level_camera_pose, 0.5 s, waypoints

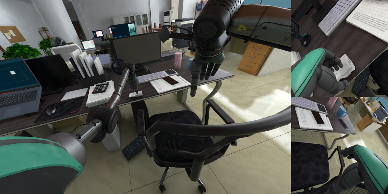R 158 198 312, 0 100 0, 51 0 86, 96, tips 15 -12 123, 21 106 124, 4 106 125, -13 107 122, -28 104 102. L -111 411 638, 2 98 -18, 4 -18 -98, 35, tips 15 -16 124, 21 -66 125, 4 -66 125, -13 -67 122, -28 -74 109. Camera 1221, -7 60 80, 99 12 0
R540549328500600500551500586096t500500500i500500500m500500500r500500500l500500500 L472603409502598482504482402035t500500500i500500500m500500500r500500500l500500500

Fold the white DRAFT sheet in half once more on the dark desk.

L467597411503600499502499400035i500500499
